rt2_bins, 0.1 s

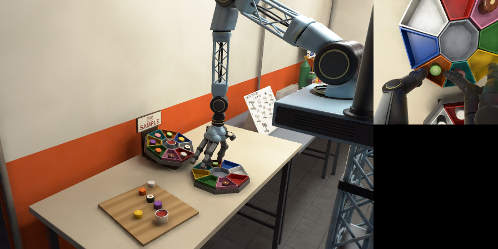R 540 -18 56, 1 3 -100, 13 99 3, 38, tips 0 -32 176, 30 119 162, 0 30 178, -30 121 160. Camera -190 1100 717, 59 -73 -34, -77 -64 1

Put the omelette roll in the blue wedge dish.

0 128 128 129 128 128 128 190 128 128 128 128 128 128 128 128 128 128 128 128
